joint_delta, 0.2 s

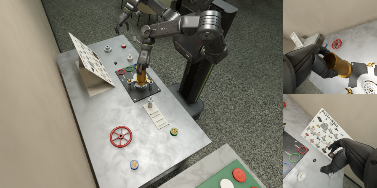R joints 147 77 -119 125 88 -80 49, 438 -299 292, 0 0 -100, 100 -1 0, 58, tips 12 4 105, 20 75 106, 5 75 106, -8 34 55, -18 33 50. L joints 145 9 -130 103 108 -77 117, 494 68 265, 0 0 -100, -71 -70 0, 48, tips 11 -10 104, 21 -70 106, 5 -70 106, -9 -36 47, -18 -35 43. Torso joints 591. Base. Camera 816 653 916, -29 -53 -80, -88 48 0

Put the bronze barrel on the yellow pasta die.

R501501501501500499500501i500500500m500500500r500500500l500500500 L510408519445586462560485t505459486i497521496m500520495r500501500l500500500 B500500500
